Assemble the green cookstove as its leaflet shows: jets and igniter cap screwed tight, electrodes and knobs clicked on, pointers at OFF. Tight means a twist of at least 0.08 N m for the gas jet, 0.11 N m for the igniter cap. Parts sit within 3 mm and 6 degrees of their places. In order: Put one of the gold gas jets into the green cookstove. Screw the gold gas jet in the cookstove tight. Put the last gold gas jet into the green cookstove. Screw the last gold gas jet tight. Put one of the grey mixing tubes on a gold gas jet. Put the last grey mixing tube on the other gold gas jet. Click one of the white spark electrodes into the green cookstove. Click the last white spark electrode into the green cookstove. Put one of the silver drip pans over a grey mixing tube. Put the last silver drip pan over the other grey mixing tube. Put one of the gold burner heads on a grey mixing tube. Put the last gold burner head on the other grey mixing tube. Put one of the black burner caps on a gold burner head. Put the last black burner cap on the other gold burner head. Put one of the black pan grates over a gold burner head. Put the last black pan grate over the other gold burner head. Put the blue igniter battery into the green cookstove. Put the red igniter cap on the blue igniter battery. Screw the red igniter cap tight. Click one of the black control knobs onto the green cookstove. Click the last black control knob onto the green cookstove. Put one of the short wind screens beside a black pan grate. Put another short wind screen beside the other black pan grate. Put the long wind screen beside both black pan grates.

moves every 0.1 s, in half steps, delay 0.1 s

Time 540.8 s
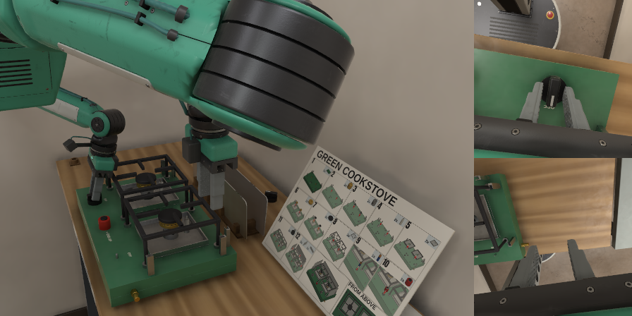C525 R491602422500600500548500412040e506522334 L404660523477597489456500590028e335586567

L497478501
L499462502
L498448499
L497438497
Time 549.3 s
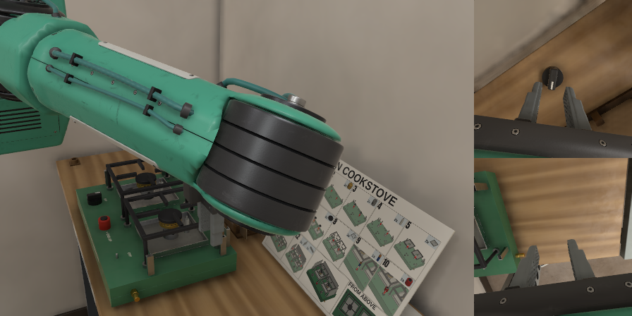C525 R491621422500600500548500412040e506540334 L532663558514599496470500405030e432601543

L497524501502496501500
L497510501500498500500
hold
hold
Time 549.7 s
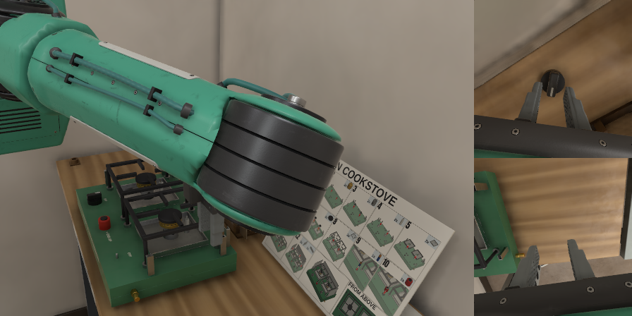C525 R491621422500600500548500412040e506540334 L532668558513599496473500404030e434601541

hold
L496500500
L496504500
L497506501
L498508499
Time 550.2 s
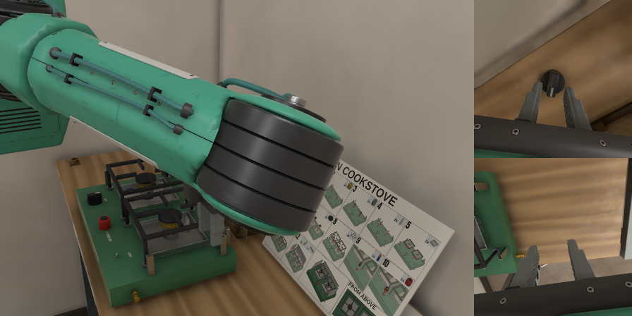C525 R491621422500600500548500412040e506540334 L532669558513599496473500404030e434601541

L498508499
L498510499
L496510498
L496508500
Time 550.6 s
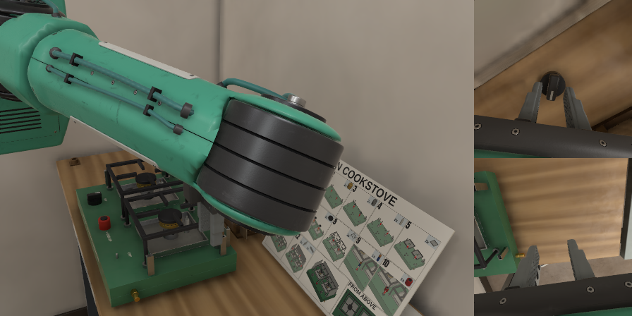C525 R491621422500600500548500412040e506540334 L532671557513599496473500404030e434600541

L497508501
L498508499
L498510499
L497508501
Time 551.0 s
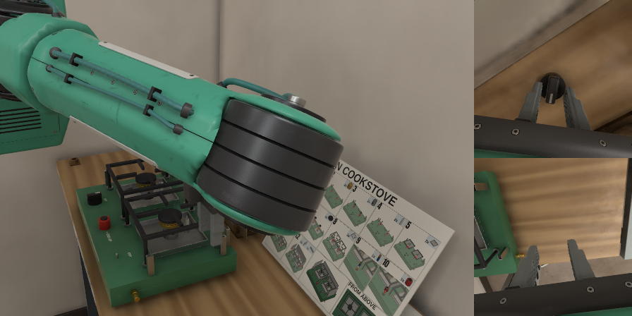C525 R491621422500600500548500412040e506540334 L532674557513599496473500404030e435600540

L497506501
L497504501
L496502500
L496500500
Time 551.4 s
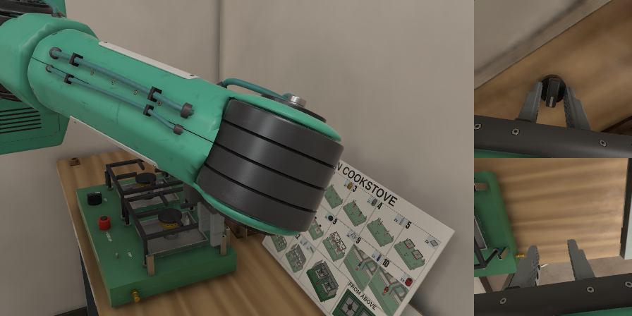C525 R491621422500600500548500412040e506540334 L532675557513599496473500404030e436599540

hold
hold
hold
L496498500500500500470
hold
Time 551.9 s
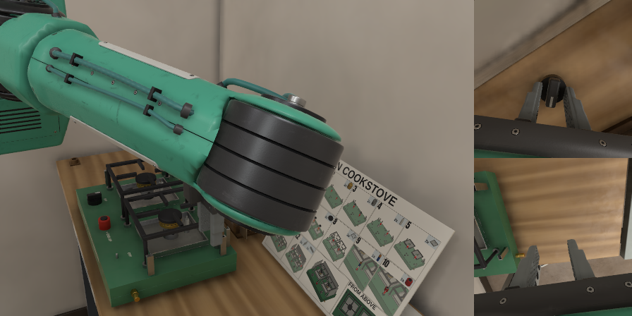C525 R491621422500600500548500412040e506540334 L532676557513599496473500404030e436599539

hold
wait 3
R497496501 L497496501
R497484501e501486503 L497484501e507478499
R496468500e501470503 L497466501e507460499
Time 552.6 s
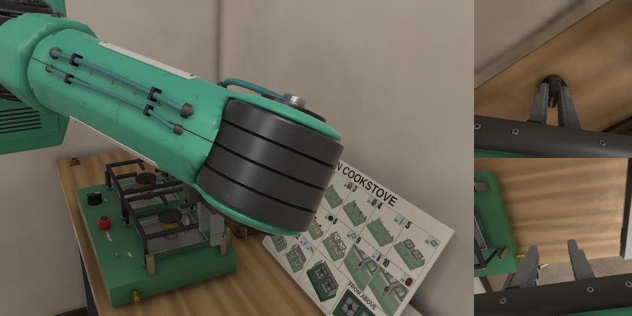C525 R491621422500600500548500412040e506540334 L532676557513599496473500404013e436600539

R496454500e502458501 L496452500e507452499
R496446500e500454500 L496446500e504452502
R497448501e502456501 L496448498e504454502
R497456501e501458503 L497454501e507454499
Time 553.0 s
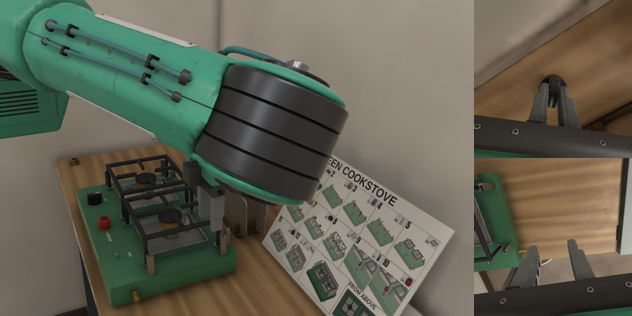C525 R491611422500600500548500412040e506532334 L532666557513599496473500404013e435592540

R497460501e503460503 L497460501e508454497
R497466501e503464503 L498466499e510452498
R497480501e504474506 L496478498e510458496
hold
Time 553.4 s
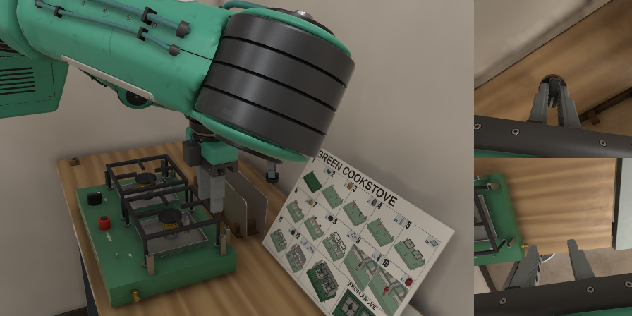C525 R491603422500600500548500412040e506523334 L532658557513599496473500404013e436583540

hold
L497498501
R497496501
hold
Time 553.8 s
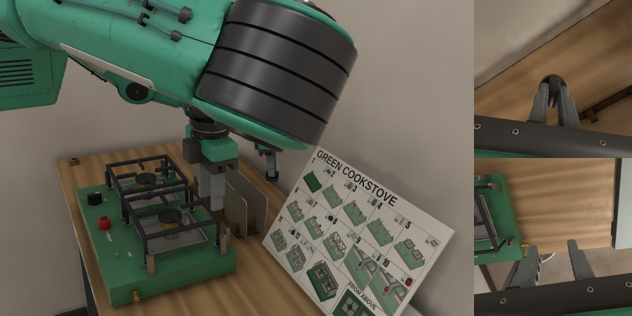C525 R491602422500600500548500412040e506522334 L532657557513599496473500404013e436581539

L494486499
L490468498
L486448496
L481434494
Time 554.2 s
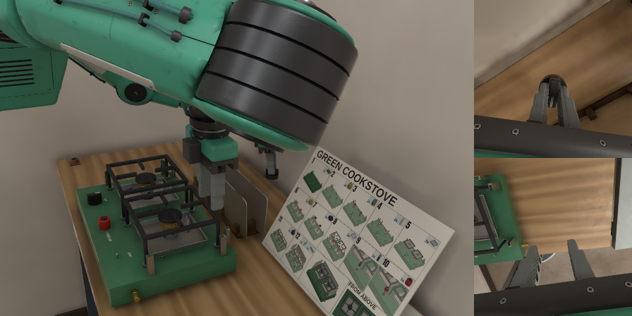C525 R491602422500600500548500412040e506522334 L532654557513599497473500404013e434582540

L474428489
L468426484
L463436475499506502500
L456454470499514502500
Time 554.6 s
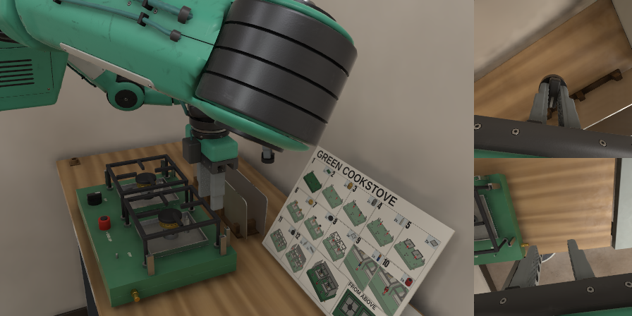C525 R491602422500600500548500412040e506522334 L527639555514599497473501404013e427587543

L455470463500522500500
L457486462498528499500
L459496459497532501500
L459498459499532502500
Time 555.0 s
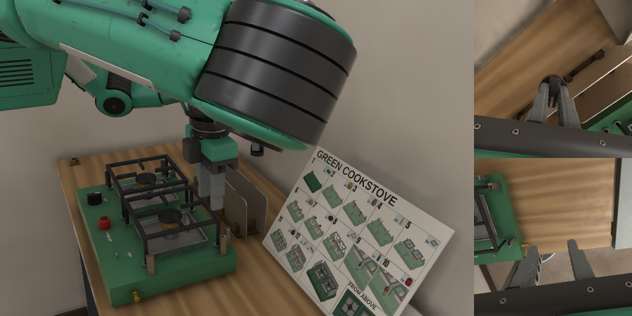C525 R491602422500600500548500412040e506522334 L518632547513599495458501409013e418592544

L458498460500532500500
L458498460500534500500
L458500460499532502500
L456500461497532501500
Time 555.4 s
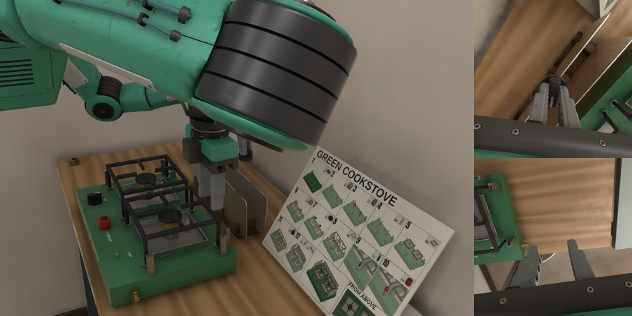C525 R491602422500600500548500412040e506522334 L509632538511599492437501422013e412596544

L456500460498532499500
L458500460500532500500
L457500462500532500500
L458498460500534500500
